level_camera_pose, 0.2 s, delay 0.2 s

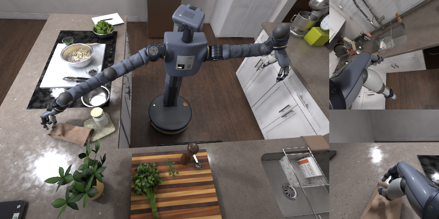R -612 896 398, -6 79 -62, -99 2 12, 7, tips 16 31 123, 16 63 124, 6 44 73, -10 41 65, -21 39 59. L 664 620 666, 0 100 0, -50 0 87, 96, tips 15 12 123, 21 -106 124, 4 -106 125, -13 -107 122, -28 -104 102. Camera 965, 6 85 53, 100 -7 0
R347724350494579438401502512007t500500500i500500500m500500500r500500500l500500500 L666655416500600500450500587096t500500500i500500500m500500500r500500500l500500500

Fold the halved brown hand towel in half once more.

R345728349491574434401500513012t499496502i499504501m500500501l501501500
